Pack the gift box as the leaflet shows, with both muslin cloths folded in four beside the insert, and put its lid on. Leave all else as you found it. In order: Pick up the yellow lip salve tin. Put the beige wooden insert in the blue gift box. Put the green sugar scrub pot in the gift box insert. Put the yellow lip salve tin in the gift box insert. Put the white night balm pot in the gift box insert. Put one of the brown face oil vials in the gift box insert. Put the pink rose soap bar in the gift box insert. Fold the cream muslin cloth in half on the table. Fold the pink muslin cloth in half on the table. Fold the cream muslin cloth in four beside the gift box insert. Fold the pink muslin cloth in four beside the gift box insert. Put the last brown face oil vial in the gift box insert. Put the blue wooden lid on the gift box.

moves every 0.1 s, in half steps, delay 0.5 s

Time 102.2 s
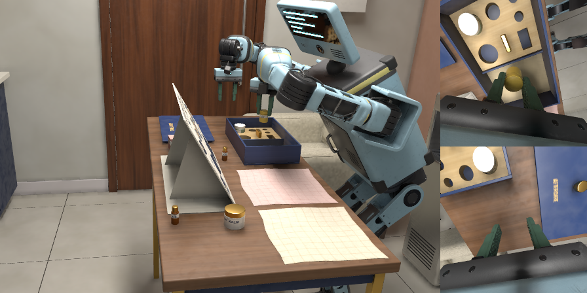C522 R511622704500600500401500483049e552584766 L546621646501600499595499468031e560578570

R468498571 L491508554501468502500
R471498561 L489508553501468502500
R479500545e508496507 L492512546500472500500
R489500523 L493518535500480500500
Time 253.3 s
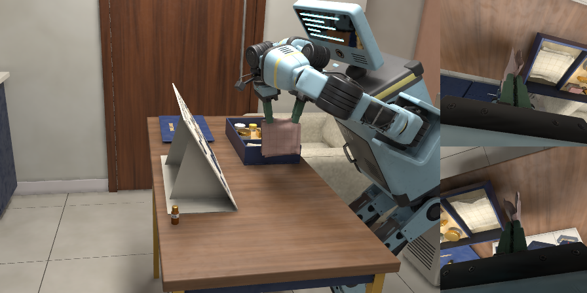C522 R566610589479598496518500402003e553569663 L545610585520598503483500598004e580572524

hold
hold
hold
hold
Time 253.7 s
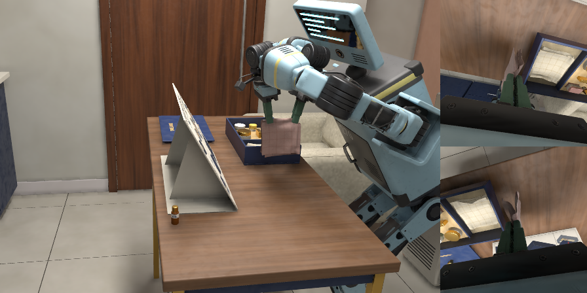C522 R566610589479598496518500402003e553569663 L545610585520598503483500598004e580572524

hold
hold
hold
hold
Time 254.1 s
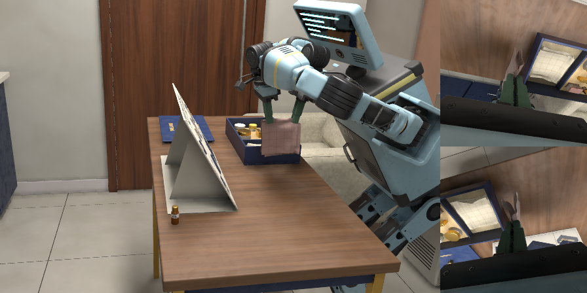C522 R566610589479598496518500402003e553569663 L545610585520598503483500598004e580572524

hold
hold
hold
hold
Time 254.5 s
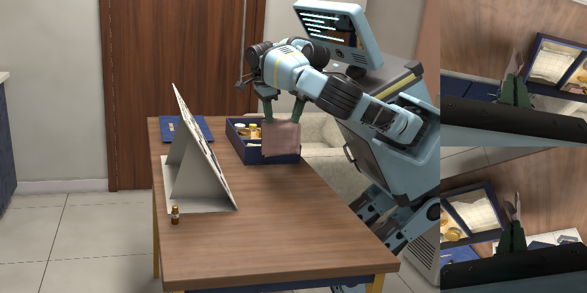C522 R566610589479598496518500402003e553569663 L545610585520598503483500598004e580572524

hold
hold
R500500510 L500502510
R499502523 L498504521
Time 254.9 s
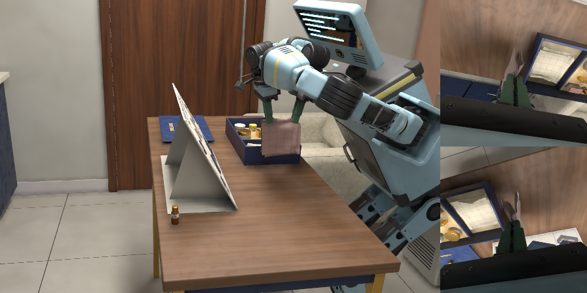C522 R566610589479598496518500402003e553569663 L545610585520598503483500598004e580572524

R496506535 L495506534
R492512543499500498500 L492510543
R490518547 L491518549
R491524552499500498500 L492524553497500500500
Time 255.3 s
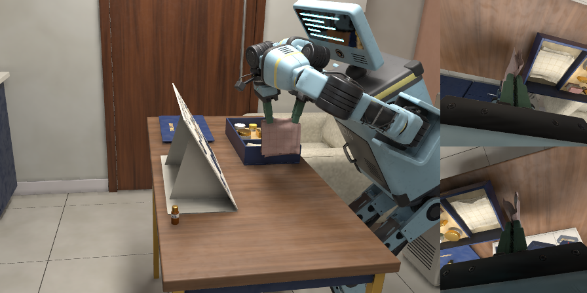C522 R566610590479598496518500402003e553569664 L545610586520598503483500598004e580572524

R492530553 L491530554
R491532554 L491534554
R489536553497500500500 L489536553498498501500
R491538552 L490536550
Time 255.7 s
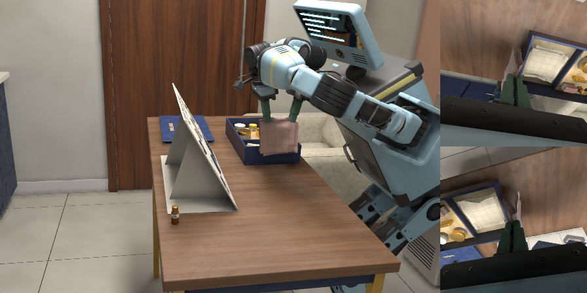C522 R564613600480598495518499402003e550572673 L544613596521598503483501598004e577573531

R493538550 L491538549497500500500
R493538545e495520551 L492538546
R494536542499500498500 L492538543
R493536540 L493538540
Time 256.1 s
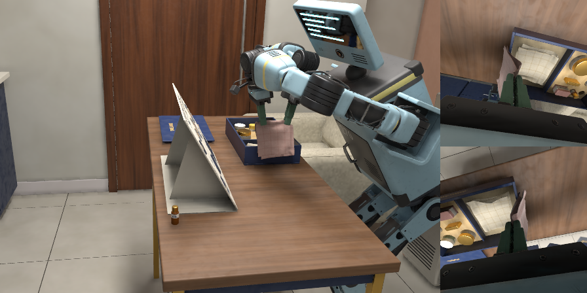C522 R562621611480598494518497402003e546577685 L542620608521598501482503598004e572575541

R494536539497500500500 L493536538498500501500
R493534535 L493534535
R494532532 L494532532
R496530528 L496532528497500500500
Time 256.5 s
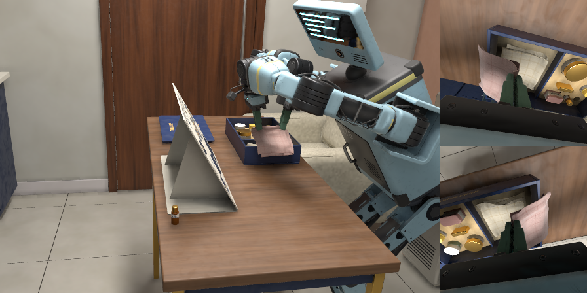C522 R561628620480598493518496402003e545582696 L540628616521598500482504598004e568579551

R496528525497500500500 L495528524
R497524522 L495524521
R496522518 L496522518
R498520514 L496520515498500501500
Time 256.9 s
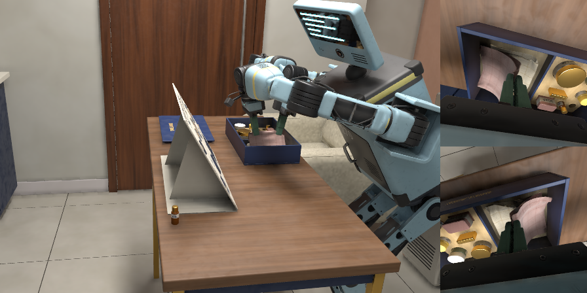C522 R559636629481598492518495402003e545588705 L539636625521598499482505598004e566583558

R497516510 L498516511
R499512508 L499512508
L498506504500500500500
R498502501497500500500
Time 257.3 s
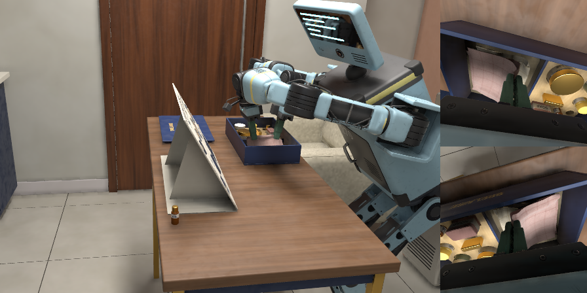C522 R558641633481598490518494402003e546592712 L538641629521598498482506598004e566586564

hold
R500500500500500500500
R502500499500500500514 L500500500500500500505
R501500502500500500506 L500500503
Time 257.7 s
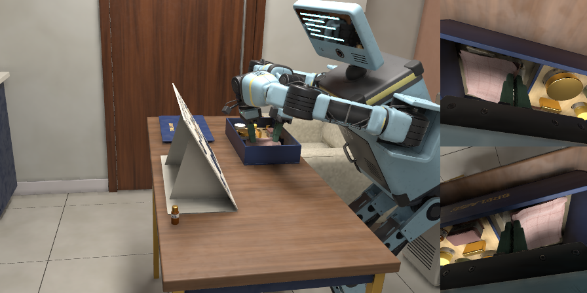C522 R558644634481598490518494402003e547594714 L537644631521598497482507598004e565587566

R499498506500500500507 L499500506499500498504
R498498507 L499498508
R498500507500500500504 L498498507500500500504
R499500506 L499500506
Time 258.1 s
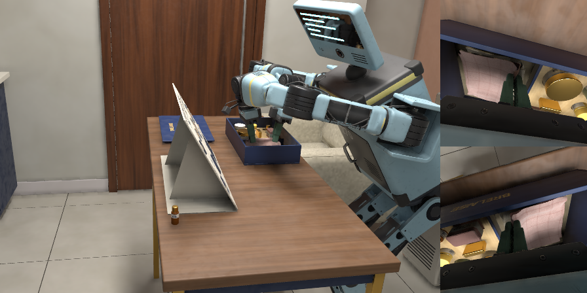C522 R558644634481598489518493402011e547595714 L537644631521598497482507598008e565587566

R500500507500500500504 L499500506500500500504
R499500508 L498500507
R498498507 L499498508
R499492506 L500492507
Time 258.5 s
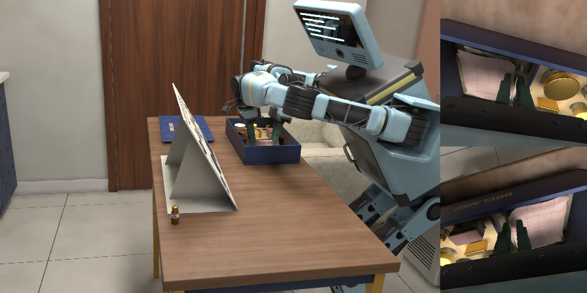C522 R558644636481598490518493402016e547595716 L537643632522598497482507598016e565588568

R499486506 L501486504
R500478503e504480505 L500478503
R498472501 L500470500
R499464496 L499462496
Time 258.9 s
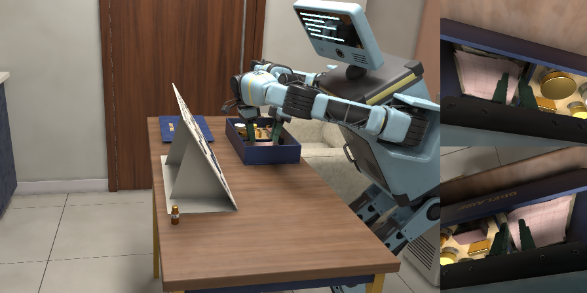C522 R557643637481598489518493402020e548595717 L537643634522597497482507598020e565588570

R503458490 L500458490
R504454482 L501454482
R504454475 L504454475
R505460469 L507462470
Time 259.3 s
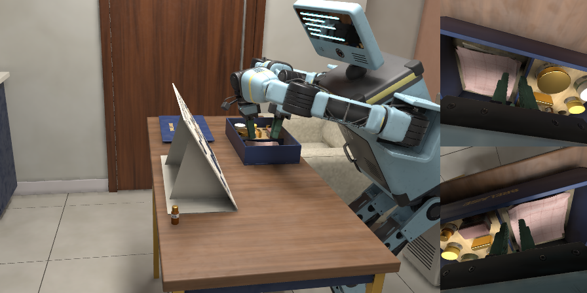C522 R557638638481598489517493402020e549591718 L537638634522598497483507598020e566585571

R506468468 L508468467
R505482479 L505482479
hold
L500500500500500500500
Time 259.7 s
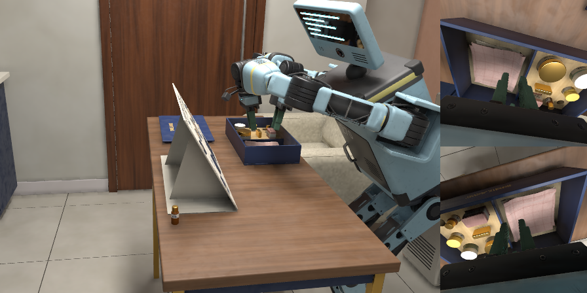C522 R558628634481598490518493402020e548586714 L537628630522598497482507598020e567580568

hold
hold
L500500500
hold
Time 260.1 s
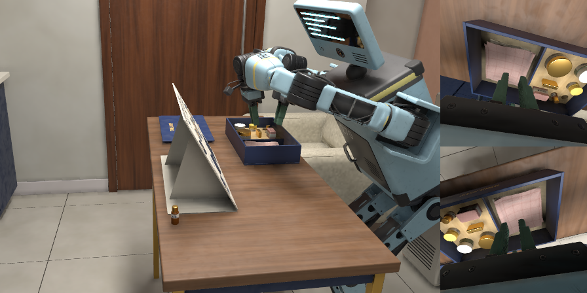C522 R559625630481598490518493402020e547583709 L538625626522598497482507598020e568578563

R500500500 B502502500
B506507500
B512515500
B518522500
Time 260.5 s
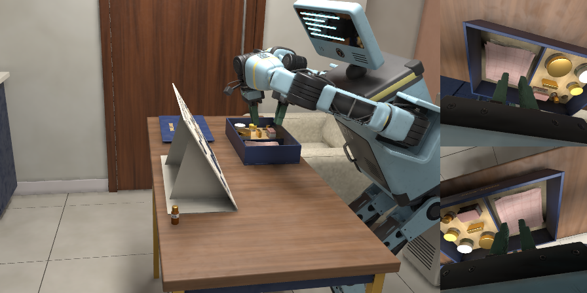C522 R559625630481598490518493402020e547583709 L538625626522598497482507598020e568578563

B524528500
B527531501
B527532501
B526531500
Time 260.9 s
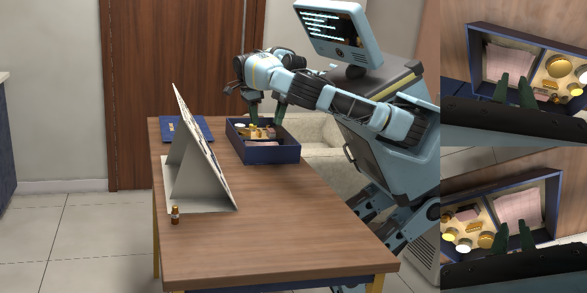C522 R556625626481598489518493402020e545583705 L536625622522598497482507598020e566578560

B524528500
B520524500
B514517500
B508509500
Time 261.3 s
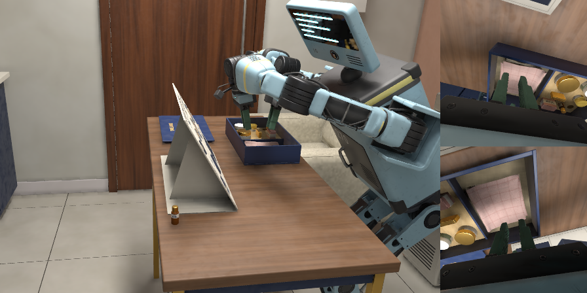C522 R548625612481598489518493402020e537583691 L528625608522598497482507598020e557578545

hold
hold
hold
hold
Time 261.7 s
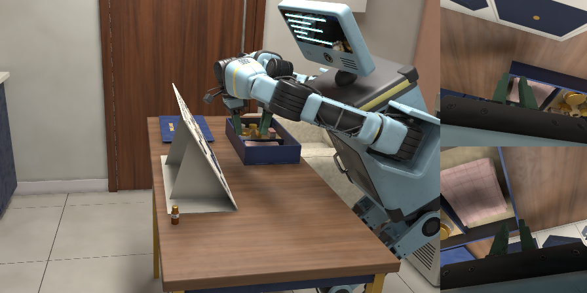C522 R541625599481598490518493402020e530583679 L520625595522598497482507598020e550578533

hold
R492498516500500497504 L503500478501506504504
R486496535504500495510 L507498452503512510500
R479496548506500491500 L512494432504516515500
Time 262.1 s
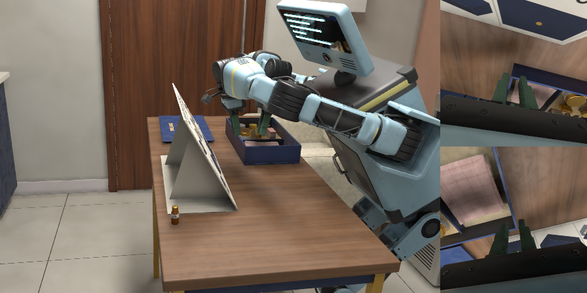C522 R541625599481598489518493402020e529583678 L521625596522598497482507598020e550578532

R473496557506500491507 L515494416503520518500
R470496564507500490500 L514494412504522519500
R472494566507498490506 L514492412504522519504
R472494566506498488500e526508555 L514492412504522519500
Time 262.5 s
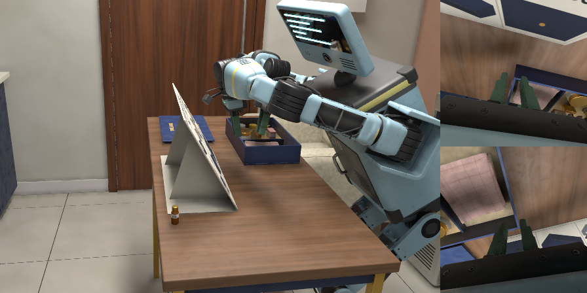C522 R539624604483598491518494402030e530584682 L521624589516599497488505599024e550577526

R469494565506500488506 L514494412503522518500
R466494562507500490500 L512496412503522518500
R464498559506500491500 L509498411503522518504
R458500554505500494500e524494532 L503498413505522516500
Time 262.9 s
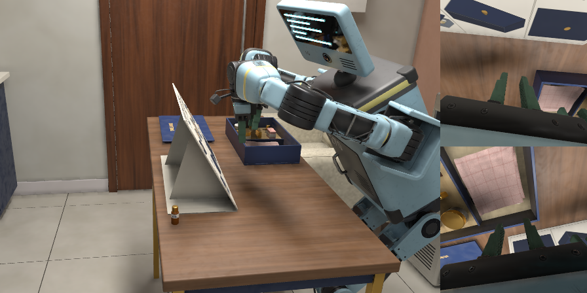C522 R532623618491600495518497402043e534587694 L525623570501600499504501600028e556575504

R454502552503500498503e524488529 L500500413505520514500e566524421
R450500547e518498524 L496502411507520512500e568524427
R446502545e513504518 L492502412505522514503
R441506541 L487506412504522512500
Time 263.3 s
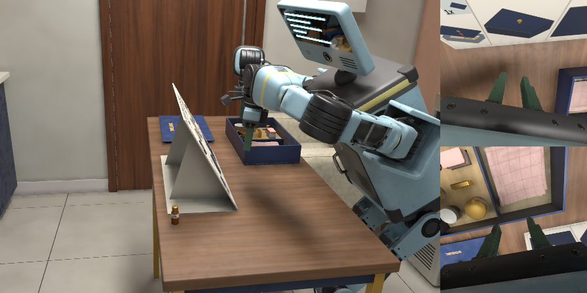C522 R525622631499600499518499402049e539589703 L527622550487599503520500598032e567577483

R441508541 L487506412506520511500
R443504540 L487502412507520512500
R444504539500500500503 L488504414505522514504
R451502534 L486504418504522512500e559518471
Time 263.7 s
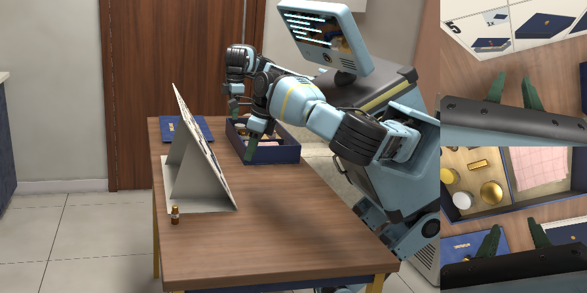C522 R515623640500600500518500402052e544588709 L526622534479597509534499594035e582583467

R459502528 L478504424506520511500
R476502518 L467506432506518511500
L458510439506518511500
L447512449504518509500
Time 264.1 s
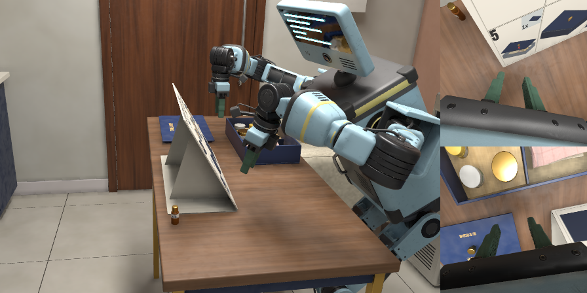C522 R503624649501600500518500402054e544591710 L523623515472595517549498587039e596591457

L439512458505516506504
L429514468505514506500
L423514473505514506500
L420514480505514506497
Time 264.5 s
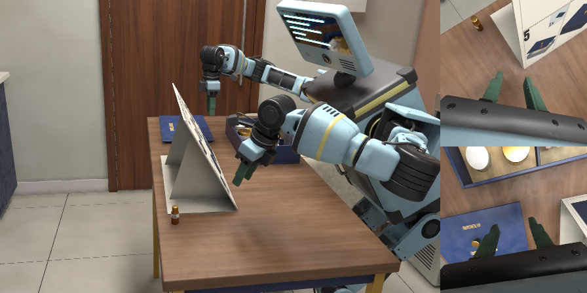C522 R497624653500600500518500402055e544592710 L517625499468591526561499579039e602594454

L422514486505512506500e438502534
L429516495504508505500e442502536
L435518506e446502538
L445522513
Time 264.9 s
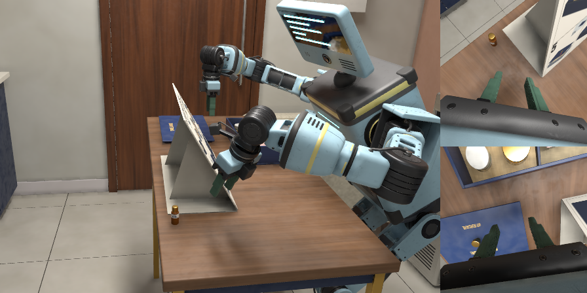C522 R497624653500600500518500402055e544592710 L502628492467588533570499572043e593596457

L456514515
L477508509
hold
hold
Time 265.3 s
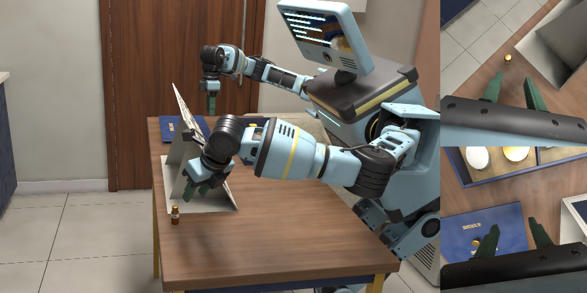C522 R497624653500600500518500402055e544591710 L486631490467586538574499567040e580597465

hold
hold
L497506502500500500503
L495514506500500500495
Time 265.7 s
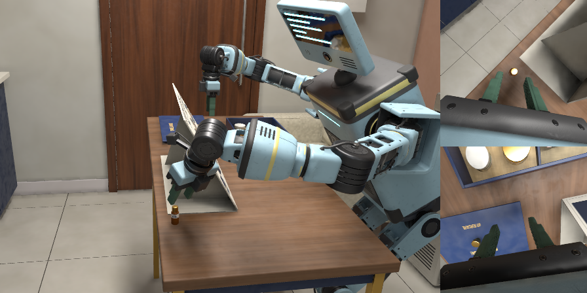C522 R497624653500600500518500402055e544591710 L480633492467587538574499567040e575598470

L491522512
L488524514500500500491
L488524514
L488522511
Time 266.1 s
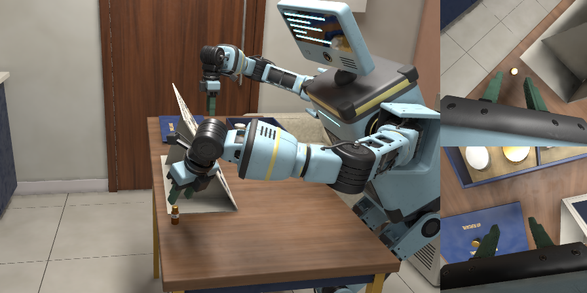C522 R497624653500600500518500402055e544591710 L480634492467587537574500567043e575598470

L492518509
L495514506
L496512505
L496510505
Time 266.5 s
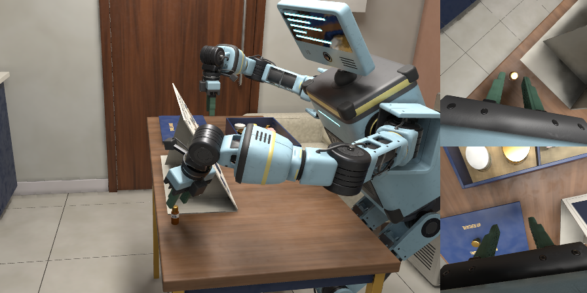C522 R497624653500600500518500402055e544591710 L478639495467587537574500567032e573600471

hold
hold
hold
L500500500500500500494
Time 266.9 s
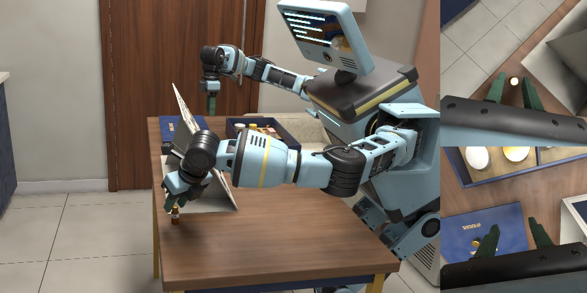C522 R497624653500600500518500402055e544591710 L477642496467587537574500567032e572601472

L500500500
L500500500500500500494
L500500500500500500493
hold
hold
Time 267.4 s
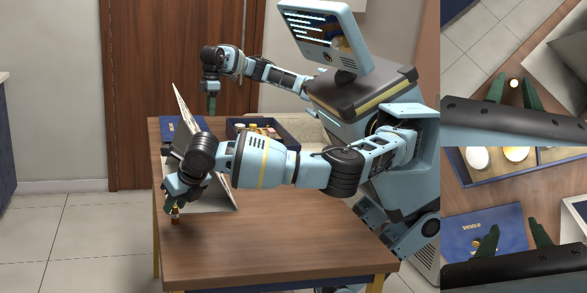C522 R497624653500600500518500402055e544591710 L476643497467587537574500567025e572602473

L500500500500500500494
hold
L500500500500500500494
hold
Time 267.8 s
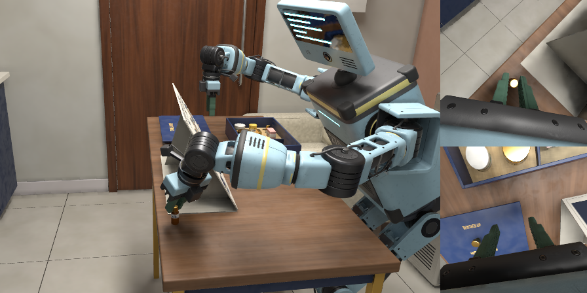C522 R497624653500600500518500402055e544591710 L476643497467587537574500567019e572602473

hold
hold
L500496497
L500490497
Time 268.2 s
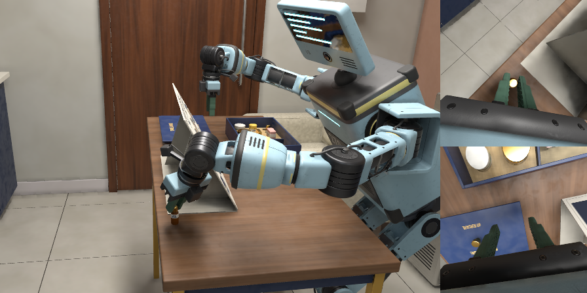C522 R497624653500600500518500402055e544591710 L476643497467587537574500567015e572602473

L505484496
L510482493
L513478488
L515476486
L519474486
L525474487
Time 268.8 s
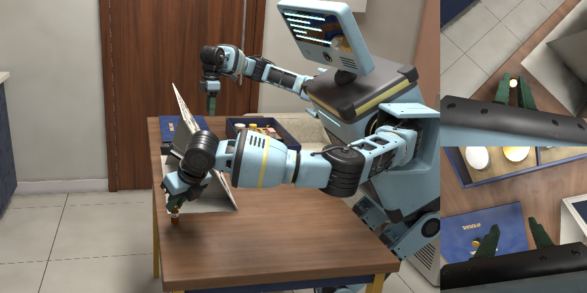C522 R497624653500600500518500402055e544591710 L477640496467587537574500567015e572601472

L541472485
L554472482
L560472483
L563474488
